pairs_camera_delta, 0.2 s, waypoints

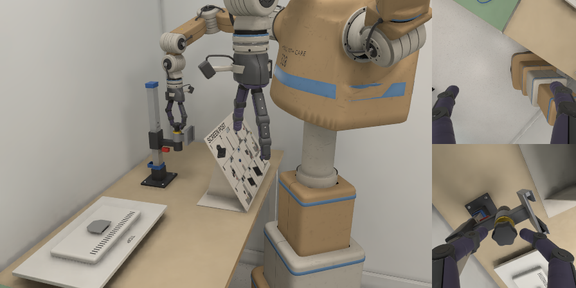R -153 -77 1412, 1 93 37, 65 27 -71, 45, tips 0 -31 146, 0 30 146. L 61 -14 650, 3 93 36, -25 -34 91, 126, tips 0 75 146, 0 -74 147. Base. Camera 1447, -3 -93 -36

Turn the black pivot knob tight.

R: position x=-1 y=+0 z=+0 rotation rx=+0.0 ry=-23.0 rz=-8.6 grip=+1 thumb thumb_x=+0 thumb_y=+0 thumb_z=+0 index index_x=+0 index_y=+0 index_z=+0 | L: position x=+0 y=+0 z=+0 | base forward=+0 left=+0 turn_left=+0.0
